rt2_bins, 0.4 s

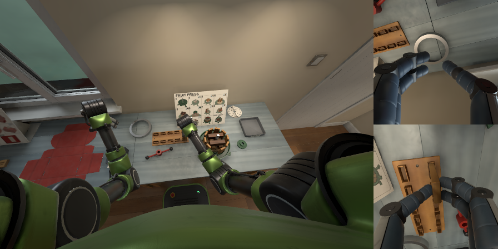R 519 -33 127, -10 -1 -99, -99 -1 10, 6, tips 0 -11 145, 12 12 146, -12 12 146. L 527 400 313, 16 -6 -98, 34 94 0, 19, tips 0 19 145, 12 -17 147, -12 -18 147. Base. Head -6 59. Camera 101 -6 950, 51 -5 -86, -10 -99 0

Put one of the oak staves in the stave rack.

0 128 128 121 128 128 128 255 128 128 128 128 128 128 128 128 128 128 128 128 128 128 128 215 128 128 128 128 128 128 128 128 128 128 128 128 128 128
